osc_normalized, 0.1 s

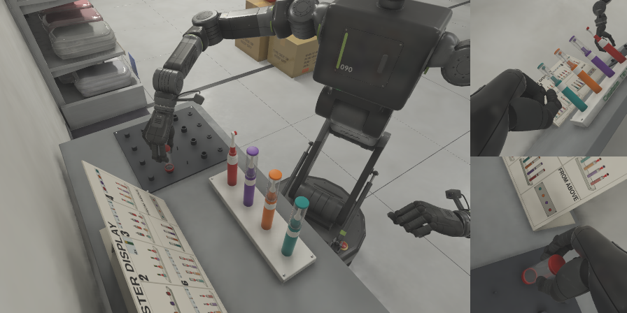R 514 -387 81, 0 0 -100, 94 33 0, 22, tips 15 29 124, 24 65 125, 6 66 125, -10 42 57, -22 41 52. L 387 249 118, 55 -57 -61, -25 59 -77, 0, tips 35 -65 102, 21 -42 64, 6 -40 64, -10 -38 59, -22 -37 55. Base. Camera 916 159 741, -57 -40 -72, -59 80 2

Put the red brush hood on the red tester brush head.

[0.002, 0.000, 0.017, 0.000, 0.000, 0.000, 0.86, 0.000, 0.000, 0.000, 0.000, 0.000, 0.000, 0.000, 0.000, 0.000, 0.000, 0.000, 0.000, 0.000, 0.000, 0.000, 0.000, 0.000, 0.000, 0.000, 0.000, 0.000, 1.00, 0.000, 0.000, 0.000, 0.000, 0.000, 0.000, 0.000, 0.000, 0.000, 0.000, 0.000, 0.000, 0.000, 0.000, 0.000, 0.000, 0.000, 0.000]
